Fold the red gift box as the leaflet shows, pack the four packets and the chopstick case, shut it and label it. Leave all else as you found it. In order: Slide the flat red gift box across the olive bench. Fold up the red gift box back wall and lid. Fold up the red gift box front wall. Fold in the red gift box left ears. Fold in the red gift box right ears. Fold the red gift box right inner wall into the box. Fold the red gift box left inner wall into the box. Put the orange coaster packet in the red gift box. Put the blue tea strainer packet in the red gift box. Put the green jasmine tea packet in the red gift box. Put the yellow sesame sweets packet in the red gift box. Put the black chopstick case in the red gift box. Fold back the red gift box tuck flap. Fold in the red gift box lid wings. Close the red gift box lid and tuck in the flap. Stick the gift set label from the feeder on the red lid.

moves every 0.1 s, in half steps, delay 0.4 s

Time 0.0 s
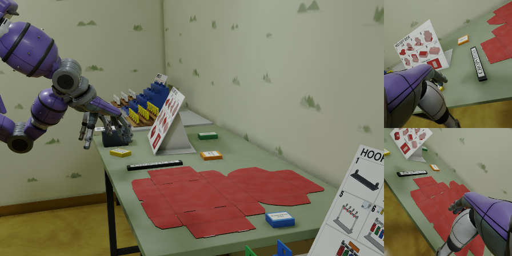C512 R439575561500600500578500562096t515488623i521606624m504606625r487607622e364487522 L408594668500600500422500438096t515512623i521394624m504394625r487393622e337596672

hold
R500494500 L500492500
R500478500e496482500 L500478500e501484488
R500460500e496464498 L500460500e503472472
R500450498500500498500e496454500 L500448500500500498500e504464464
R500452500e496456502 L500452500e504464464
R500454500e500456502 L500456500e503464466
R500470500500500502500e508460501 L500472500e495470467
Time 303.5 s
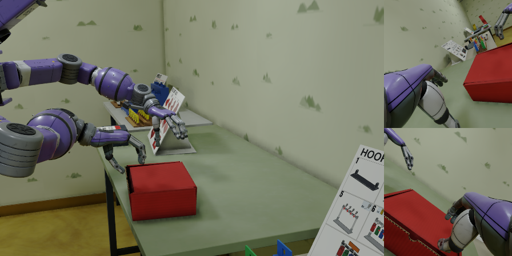C512 R457591556539591511587459528043t515518624i521576625m504576625r487577622e405551466 L474592642525591466431542559096t515512623i521394624m504394625r487393622e375534683

R540478400497478512500 L420492567487490476500
R537480408497480510500 L416496566487488476500
R531480425497482508500 L416496564485488474500
R519488456 L416494564485488474500
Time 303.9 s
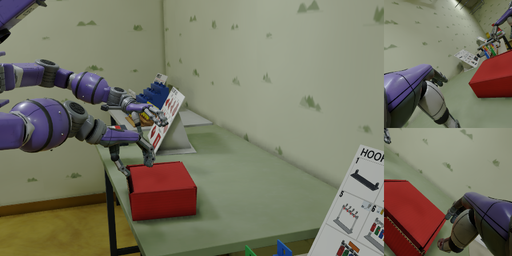C512 R463588538531594513584467542043t515518624i521576625m504576625r487577622e393543454 L459589655543582462434557549096t515512623i521394624m504394625r487393622e356538690

R506496487500496502500 L420492565487488476500
L420494567487488476500
Re498500500 L424496565487488476500e464498496
L431496558488490478500
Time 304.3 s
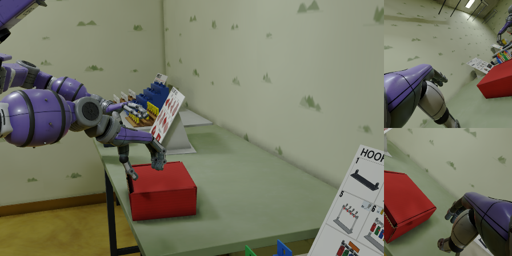C512 R471583517522596515579474556043t515518624i521576625m504576625r487577622e385536449 L440586671562567459444575535096t515512623i521394624m504394625r487393622e333537692

L438494549490492481500
L460498530495496489500
hold
hold
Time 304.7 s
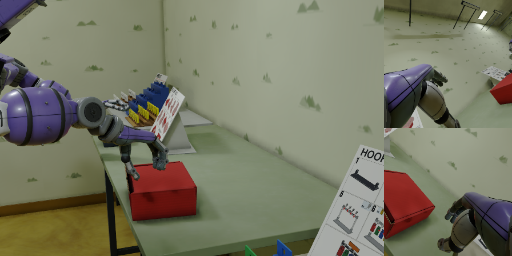C512 R471583517521597515578474556043t515518624i521576625m504576625r487577622e385536449 L424584685577550460455586523096t515512623i521394624m504394625r487393622e325536691

hold
hold
hold
hold
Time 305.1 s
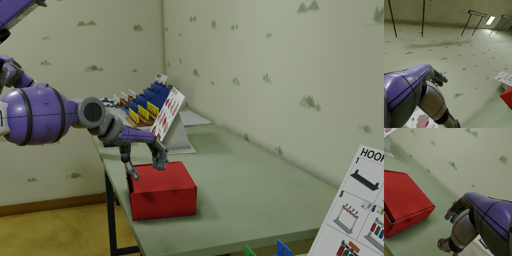C512 R471583517521597515578474556043t515518624i521576625m504576625r487577622e385536449 L417583690581544461461590519096t515512623i521394624m504394625r487393622e323535691

L500502498
hold
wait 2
Li499500500m500501500
Li498500500m500515500r500507501
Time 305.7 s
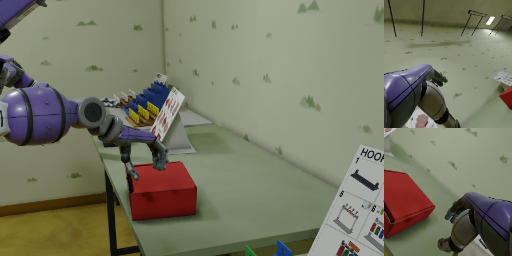C512 R471583517521597515578474556043t515518624i521576625m504576625r487577622e385536449 L417583690581544461461590519096t515512623i521394624m504394625r487393622e323535691

Li496501500m501544487r500535497
Li495501500m502557463r502562472
Lm502541454r503554451
Lm502518467r503528450
Li499500500
Lm500502493
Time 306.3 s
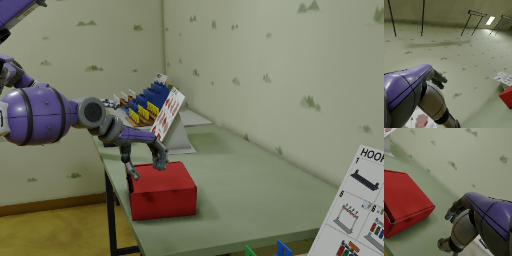C512 R471583517521597515578474556043t515518624i521576625m504576625r487577622e385536449 L417583690581544461461590519087t515512623i518394624m504426619r487417622e324535691

Lr500500497
Lm500500497 B500501500
B499504502
B499509504
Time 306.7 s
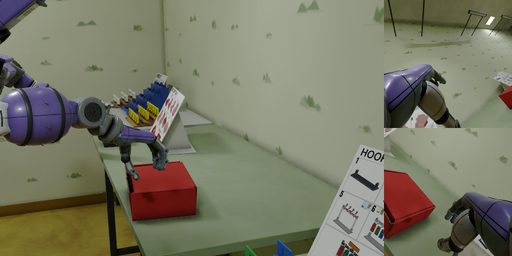C512 R471583517521597515578474556043t515518624i521576625m504576625r487577622e385536449 L417583690581544461461590519072t515512623i515395624m506456578r490460568e324535691

R500498502 B498514505
B497518507
L500500502 B496523509
B496526510
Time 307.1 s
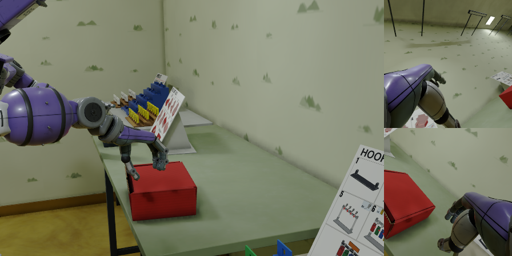C512 R471583518521597515578474557043t515518624i521576625m504576625r487577622e385536451 L416583691581544461460590519072t515512623i515395624m506457574r490460566e322535693

B496529511
B495532512
B494535513
B494537514
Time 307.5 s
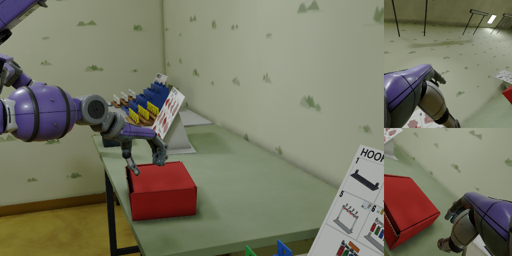C512 R470583530520597516577474558043t515518624i521576625m504576625r487577622e385536461 L411583701582544463460590518072t515512623i515395624m506457574r490460566e317535702

B494538515
B494538515
B494537514
B495536514
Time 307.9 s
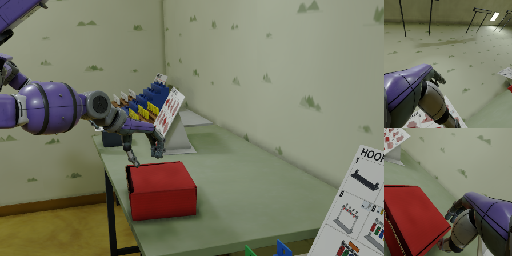C512 R467583549520597516575474561043t515518624i521576625m504576625r487577622e385536478 L402583718583544466459590517072t515512623i515395624m506457574r490460566e307535716

B495535514
B495534513
B495531512
B495528511
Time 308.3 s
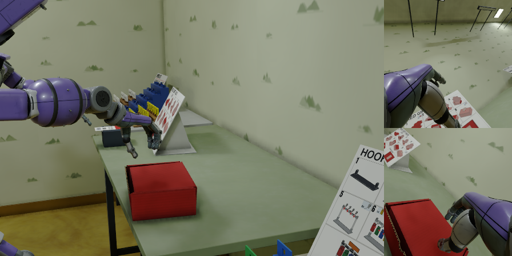C512 R463583571519597517572474564043t515518624i521576625m504576625r487577622e384536496 L391583737585544470459590515072t515512623i515395624m506457574r490460566e296535730

B496524510
B497520508
B498516506
B498511504
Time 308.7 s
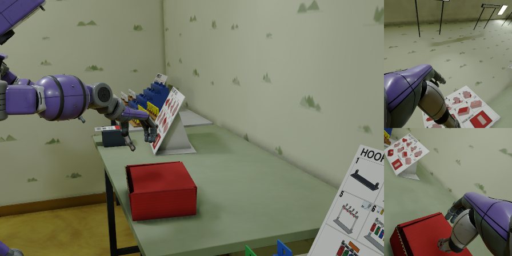C512 R459583588519597518570474567043t515518624i521576625m504576625r487577622e383536508 L381583752586544473458590514072t515512623i515395624m506457574r490460566e288535740

B499507502
hold
hold
hold
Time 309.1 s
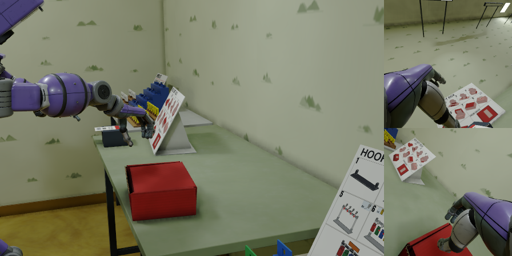C512 R456582601518597518568474569043t515518624i521576625m504576625r487577622e382536520 L374583763586544475458590512072t515512623i515395624m506457574r490460566e281535749

hold
hold
hold
hold
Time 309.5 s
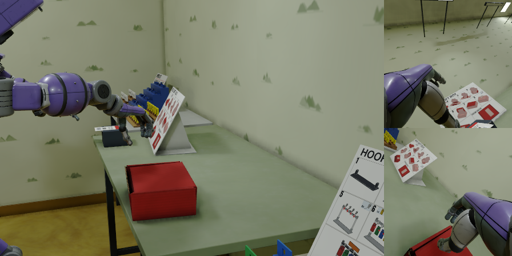C512 R455583602518597518568474569043t515518624i521576625m504576625r487577622e382536521 L373583764586544475458590512072t515512623i515395624m506457574r490460566e280535749

L499522496t500499500i500501500
L500544494t500494502i500506502
L502554492500498500500t500489501i500511501
L504556493t500485501i500515501
